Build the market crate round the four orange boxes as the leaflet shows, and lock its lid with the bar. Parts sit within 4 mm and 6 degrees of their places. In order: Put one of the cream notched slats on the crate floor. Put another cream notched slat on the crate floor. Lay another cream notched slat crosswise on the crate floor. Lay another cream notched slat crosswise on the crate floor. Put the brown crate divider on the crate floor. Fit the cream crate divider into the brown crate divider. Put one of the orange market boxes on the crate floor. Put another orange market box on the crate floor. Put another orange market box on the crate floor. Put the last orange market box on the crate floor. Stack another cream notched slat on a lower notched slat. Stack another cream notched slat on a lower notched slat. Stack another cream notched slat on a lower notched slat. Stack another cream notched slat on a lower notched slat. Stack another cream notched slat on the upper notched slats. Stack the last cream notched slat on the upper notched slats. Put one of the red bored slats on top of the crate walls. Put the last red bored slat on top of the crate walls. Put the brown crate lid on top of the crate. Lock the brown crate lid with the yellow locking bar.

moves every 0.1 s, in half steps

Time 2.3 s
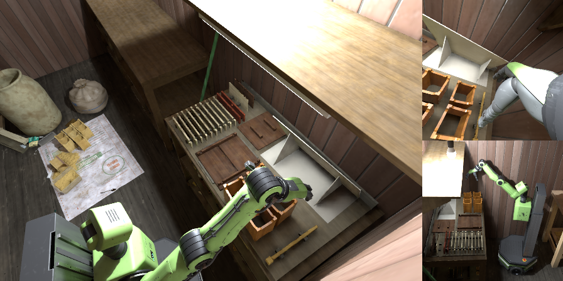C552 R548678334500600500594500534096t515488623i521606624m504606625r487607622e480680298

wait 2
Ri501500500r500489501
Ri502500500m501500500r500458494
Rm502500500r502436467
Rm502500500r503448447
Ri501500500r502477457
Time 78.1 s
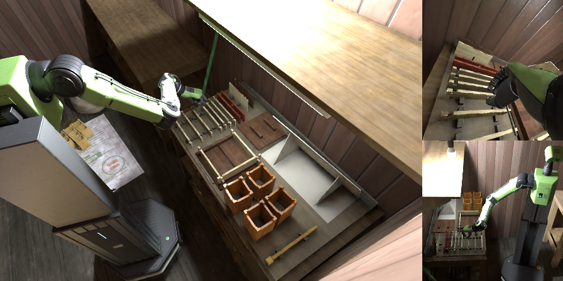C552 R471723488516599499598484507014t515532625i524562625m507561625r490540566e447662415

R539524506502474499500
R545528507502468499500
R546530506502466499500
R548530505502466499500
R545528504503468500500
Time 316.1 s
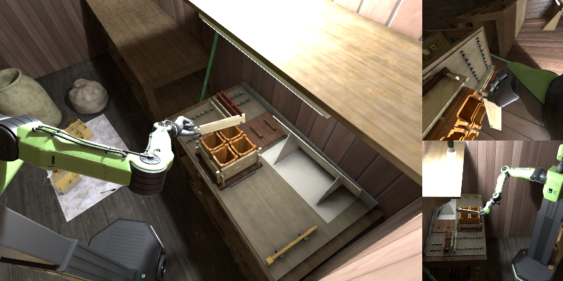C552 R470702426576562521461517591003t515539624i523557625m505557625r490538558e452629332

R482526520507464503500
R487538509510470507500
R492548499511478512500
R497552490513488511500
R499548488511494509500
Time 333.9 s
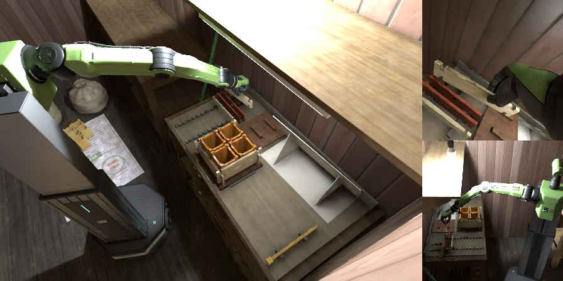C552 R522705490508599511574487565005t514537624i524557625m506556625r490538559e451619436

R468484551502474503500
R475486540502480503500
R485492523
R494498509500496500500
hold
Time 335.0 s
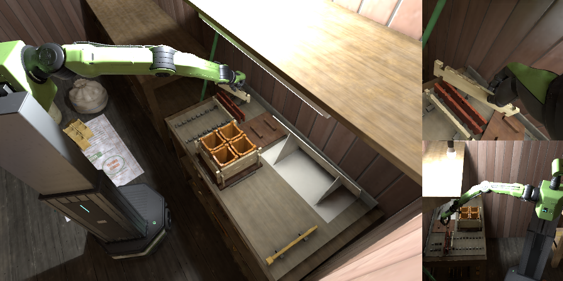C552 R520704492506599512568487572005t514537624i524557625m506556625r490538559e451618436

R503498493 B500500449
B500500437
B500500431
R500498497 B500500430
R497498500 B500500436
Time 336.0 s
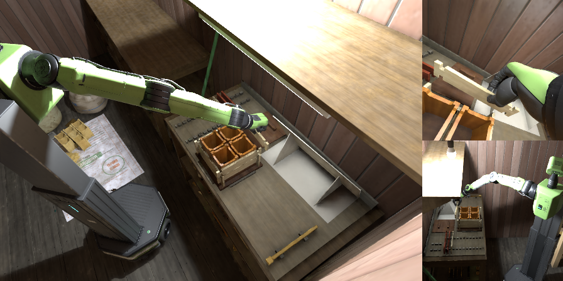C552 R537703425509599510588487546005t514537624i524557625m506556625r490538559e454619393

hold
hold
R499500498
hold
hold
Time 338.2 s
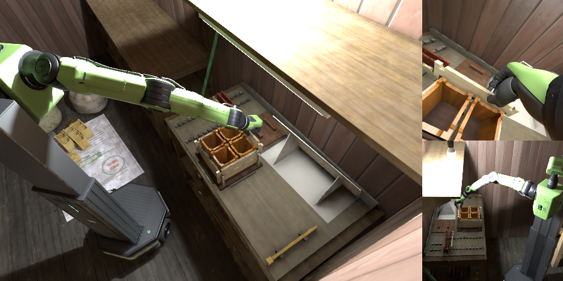C552 R531708425502600507585495552005t514537624i524557625m506556625r490538559e454618393

R493512497502500496500
R495516496504500495500
R496514498504500492500
R496516498504500492500
R496516501503500493500
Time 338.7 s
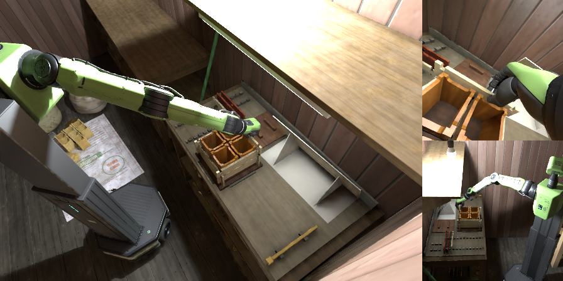C552 R530712425507599510585488552005t514537624i524557625m506556624r490538559e452622389

R497518500504500495500
R497518500505500494500
R499512498
hold
Rt501511496
hold
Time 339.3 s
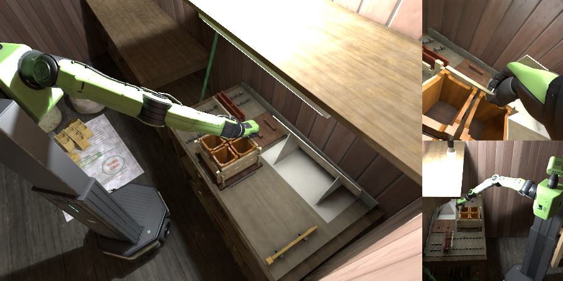C552 R529714425511599512584484552005t515537624i524557625m506556625r490538559e450627387

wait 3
Rt501506499i499497499m500497499
R500502500t500500501i500499500m500499500
Rt500498500i500502500m500502500
R500500500498500501500t500497500i500503500m500503500
R500492500499500506500
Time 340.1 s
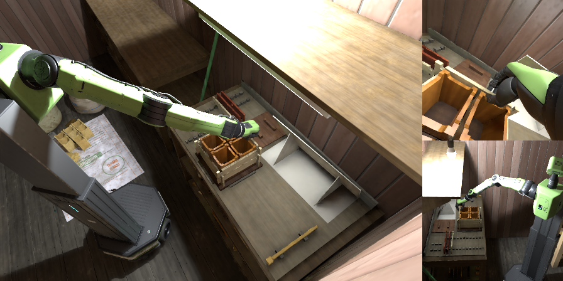C552 R530714425511599512584485552008t515536624i524559625m506559625r490538559e450627387

R503480500497500510500t500497500
R510466503500502510500i500501500m500501500r500501503
R516462505501504509500t500499500r500501504
R526470506505512496500i500501500m500501500r500501505
R535486507503520483500t501499500r500501504
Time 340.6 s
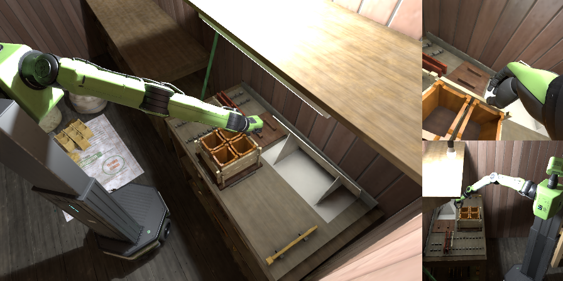C552 R533707426506599513587488549013t514533624i524561625m506560625r490539563e453621391

R534498505504524478500r500501503
R526504506504522478500
R520504503503520480500
R514504505504514485500
R508502504503508490500
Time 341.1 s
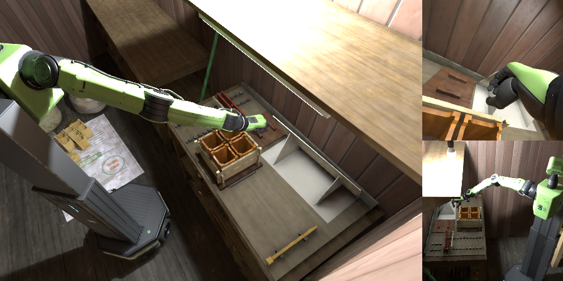C552 R540708427525596513591472532014t515532624i524561625m506561625r490540566e451626389

hold
hold
R499500498500500500500
B500500501
B498500507
B494500520
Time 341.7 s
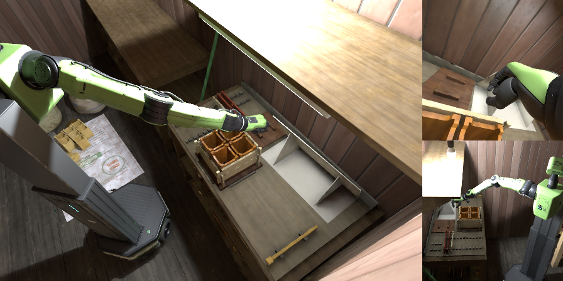C552 R541708428527595513590470531014t515532624i524561625m506561625r490540566e451628390

R498498504 B489500535
B485499549
R497498502 B481499560
B479499569
R498498501 B477498574
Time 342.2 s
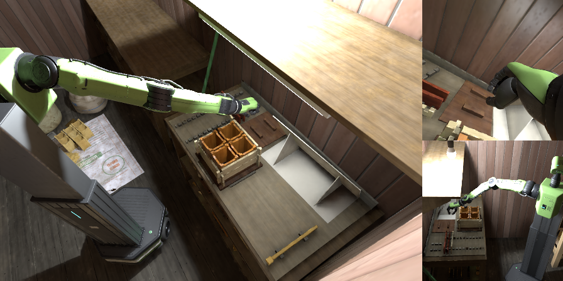C552 R532708458524595518584470546014t515532624i524561625m506561625r490540566e451628404

B476498579
B476498577
B477498573
B479499567
B482499558
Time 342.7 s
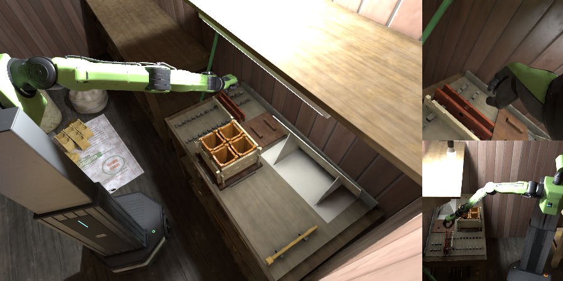C552 R510708499519595523568470567014t515532624i524561625m506561625r490540566e446627426

B486499547
B490499535
R502500499 B494500520
hold
R503500498
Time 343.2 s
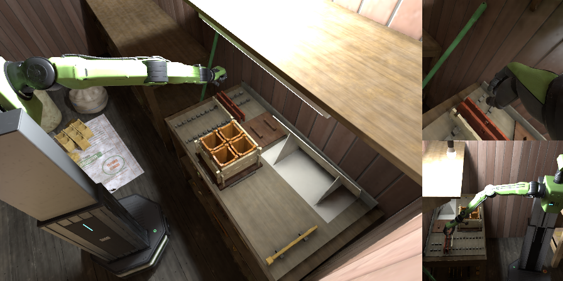C552 R498708514516596525560471574014t515532624i524561625m506561625r490540566e443627434

hold
hold
hold
hold
R500508500e500510500
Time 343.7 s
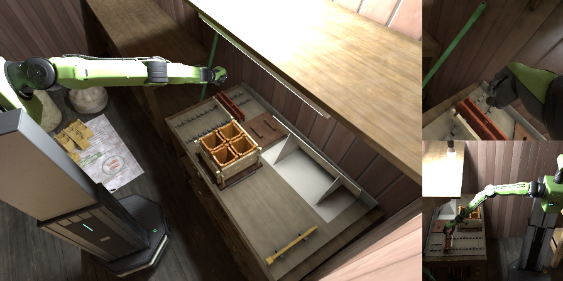C552 R498708514516595525560470574014t515532624i524561625m506561625r490540566e443628434

R500524500e500524500
R500542500e499542498
R500548500e500548500
R500544500e500544500
R500532500e501532502
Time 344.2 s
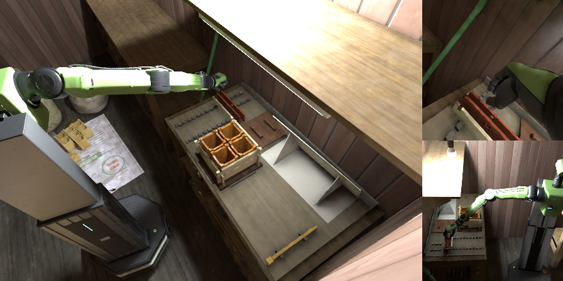C552 R498718513516595525560470574014t515532624i524561625m506561625r490540566e442637433

Re502516503
hold
hold
hold
hold
R498516494502508499500
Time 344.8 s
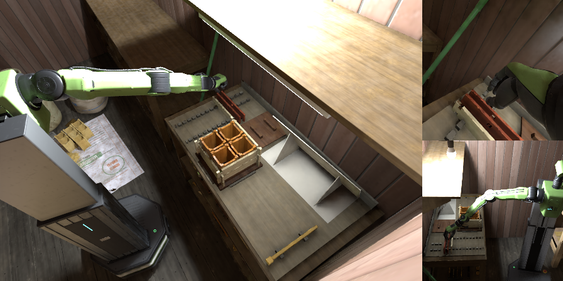C552 R498719513516595525560470574014t515532624i524561625m506561625r490540566e443639434

R496532488504518495500
R494546482504526492500
R494550482503530493500
R494550482501532494500
R494546485499530496500
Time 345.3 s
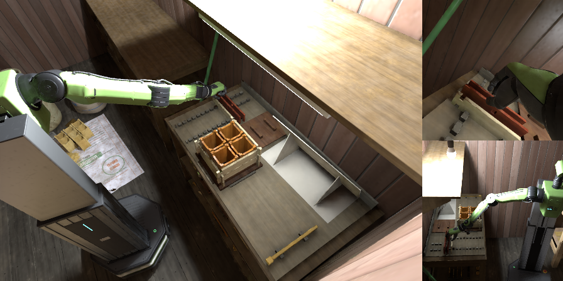C552 R498730509526594523574465558014t515532624i524561625m506561625r490540566e439652430

R493540487499524498500
R494532492497518500500
R496518495497510500500
R499506498
hold
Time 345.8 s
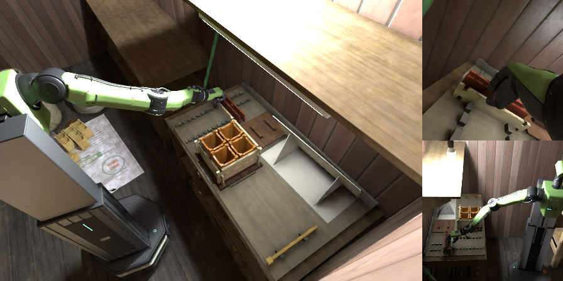C552 R497737507530594517581466548014t515532624i524561625m506561625r490540566e435660431

hold
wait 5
R498502501
R498504501501502502500
R498516501500502503500
R500524500
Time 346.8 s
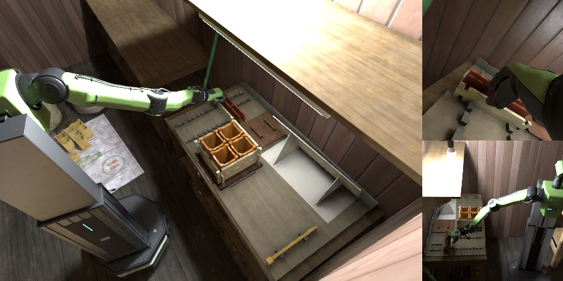C552 R497738507529594517581466548014t515532624i524561625m506561625r490540566e433662432

R500526500497500502500
R500518500
R500508500
hold
R500504500m501502501
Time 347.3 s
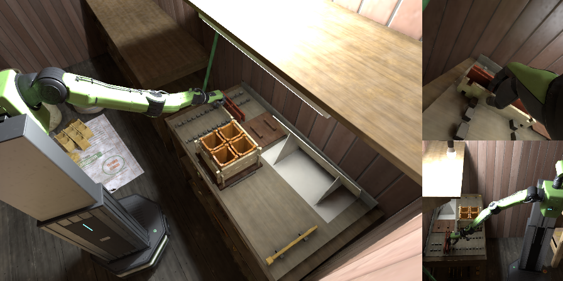C552 R497742507528595516582468548013t515532624i524561625m506560625r490540566e431665434

hold
hold
Rm500503501
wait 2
Rt500504500i500495500m500496501
hold
Rt500504500i500495500m500495500
Rt500499500i500494500m500496499
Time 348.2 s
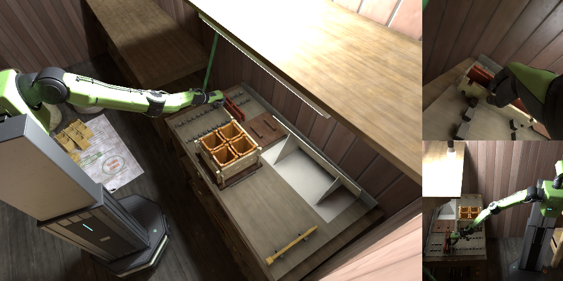C552 R497742507527595516582468548008t515535624i524557626m506557626r490540566e430665434

Rt500503499i500498499
Rt501510497i499496498m500495498r500500498
Rt501516495i498495497m499494497r500500497
hold
Ri499493497m499493496r500500497
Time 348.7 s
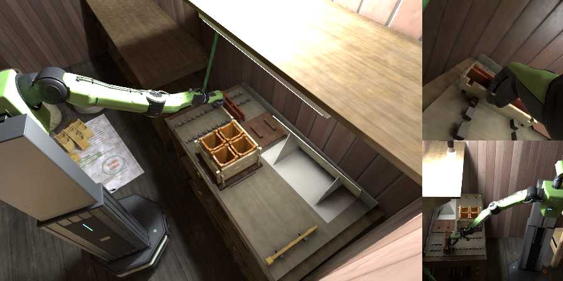C552 R497743507527595516582468548005t515536624i523556625m506556626r490540563e430665434

Ri499493498r500500497
Rm500493497
Rt502514495r500500497
hold
Rr500501497
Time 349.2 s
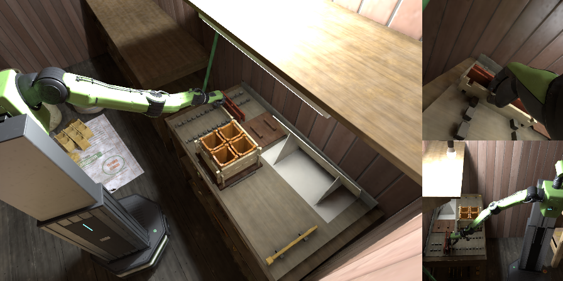C552 R497743507527595516582468548005t515536624i524556626m507556626r490540559e430665434

hold
R502498499
Rr500501499
hold
hold
Rr500498501
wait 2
Rr500498501
hold
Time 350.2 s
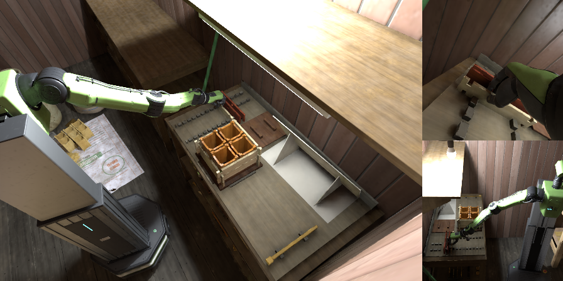C552 R497742507527595516582468548005t515536624i524556626m507556626r490539558e430665434

hold
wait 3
R500486500502500499500
R500472500503500498500
R500458500504500495500
R499452498504500495500
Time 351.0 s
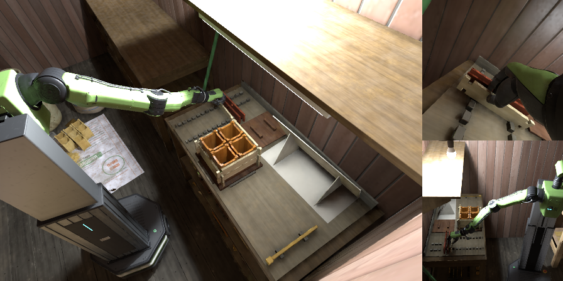C552 R497738507529594517581466548005t516536624i524556626m507556626r490538558e434661432

R497446500505500494500
R488446501505500494500
R458450511504500492500
R425456520503500490500
R403464523500500490500
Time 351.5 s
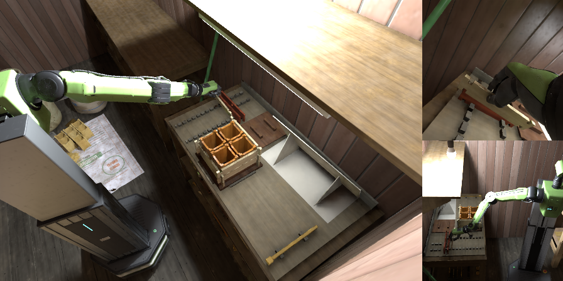C552 R490724509535591521579459546005t516536624i524556626m507556626r490538558e442645430

R393470523497500490500
R391472520497500492500
R393468519498502494500
R393464516
R392462514499500498500
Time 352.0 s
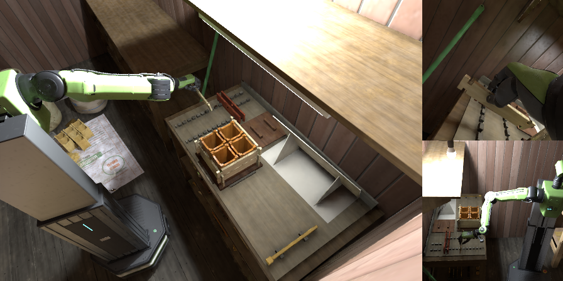C552 R462715514541589520576455546005t516536624i524556626m507556626r490538558e441645432

R394458510498498501500
R395456509497496502500
R399452507498496504500
R401450503499494506500
R407448501499494506500
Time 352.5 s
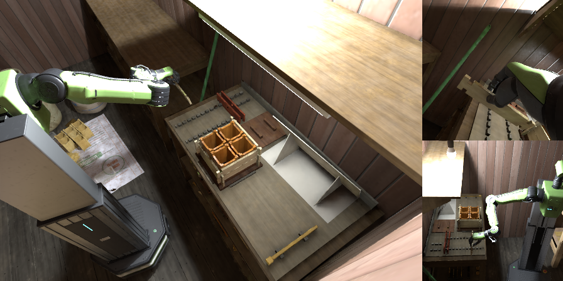C552 R436704516538590520576457549005t516536624i524556626m507556626r490538558e438652434

R417450501499492506500
R431460501499494506500
R450470499499494506500
R472484498
R490494500
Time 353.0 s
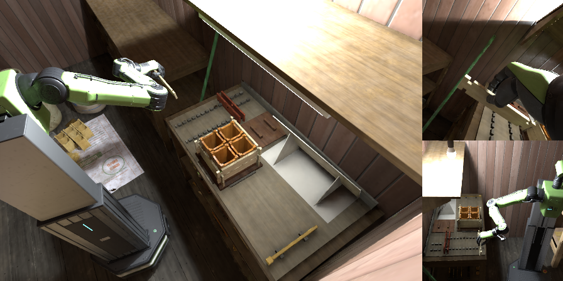C552 R420694516533592521575461553005t516536624i524556626m507556626r490538558e434658436

hold
hold
hold
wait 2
B498500497
B492500488
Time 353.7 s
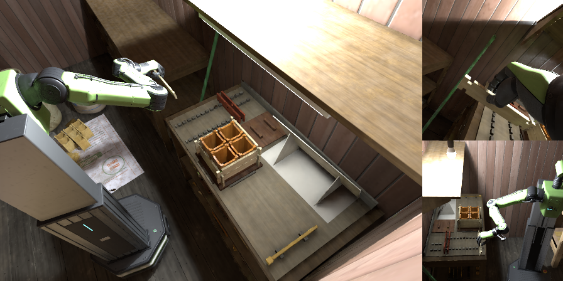C552 R420694516533592521575461553005t516536624i524556626m507556626r490538558e434659436

B483500474
R503498493 B474501460
R505496489503500500500 B466502448
B459502439
R499498496 B454503432
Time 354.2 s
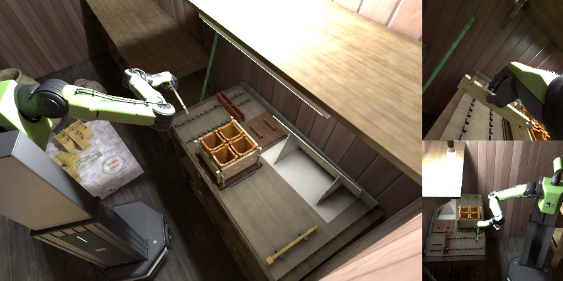C552 R443694486536592516583461541005t516536624i524556626m507556626r490538558e445658405

B451503425
B449504421
R499498496 B449504423
B450503425
B455503432
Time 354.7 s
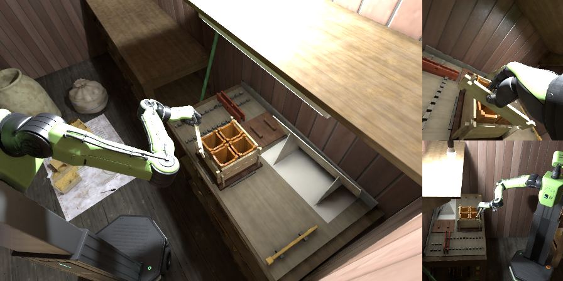C552 R472695425539592506591461517005t516536624i524556626m507556626r490538558e452658347

B460502438
B467502448
R499500506 B474501461
R499500506 B483501474
hold
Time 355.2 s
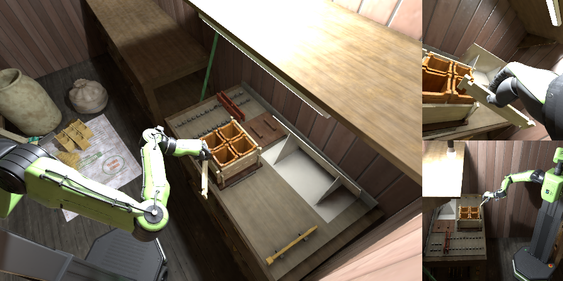C552 R481694385539592500592461501005t516536624i524556626m507556626r490538558e448658311

R499500508
hold
hold
hold
hold
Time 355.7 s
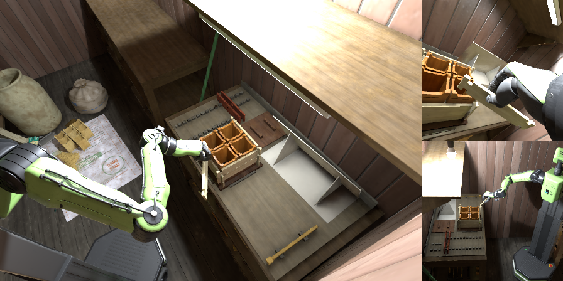C552 R481694385539592499592461501005t516536624i524556626m507556626r490538558e448658311

hold
hold
hold
R500498500
hold
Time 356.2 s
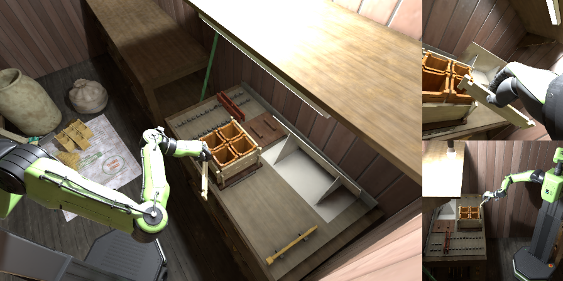C552 R481694385539592499592461501005t516536624i524556626m507556626r490538558e448658311

R499496498
R498486501e500486500
R498472501e500472500
R498466501e499466498
R499478498e499476498
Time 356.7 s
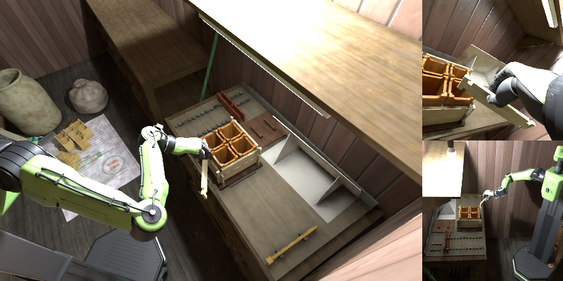C552 R481690385539592499592461501005t516536624i524556626m507556626r490538558e448654311

Re499490498
hold
hold
hold
R498498501
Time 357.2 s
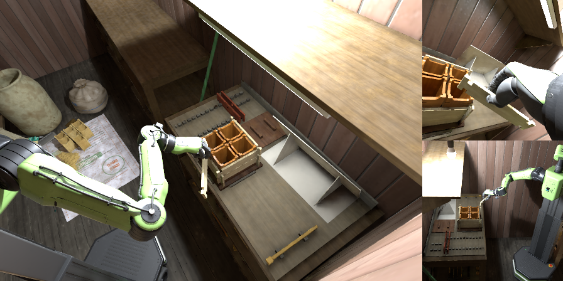C552 R481689385539592499592461501005t516536624i524556626m507556626r490538558e448653311

R497502510500494503500
R496510525496486505500
R495520541496476508500
R491528556496468508500
R490532564494464509500
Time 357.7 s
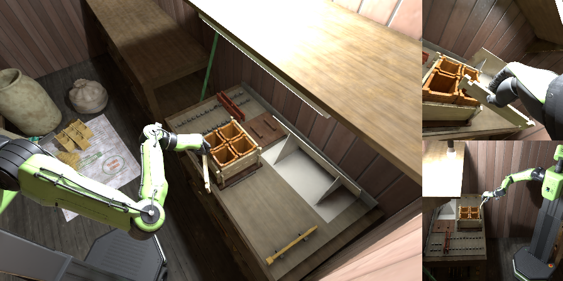C552 R480693392534594502593466516005t516536624i524556626m507556626r490538558e445658312

R487534571496462508500
R487536571497462507500
R486538569498462504500
R489540560500466503500
R490540547501472502500
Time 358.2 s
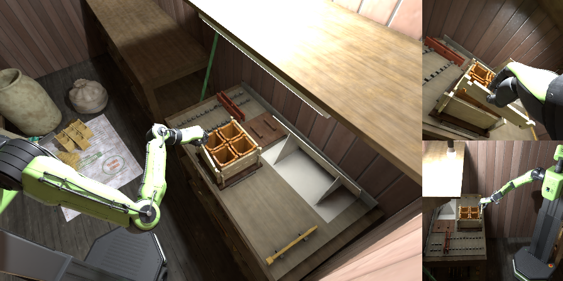C552 R477702410528596509584471546005t516536624i524556626m507556626r490538558e437671320

R494532529501482502500
R497516512
hold
hold
hold
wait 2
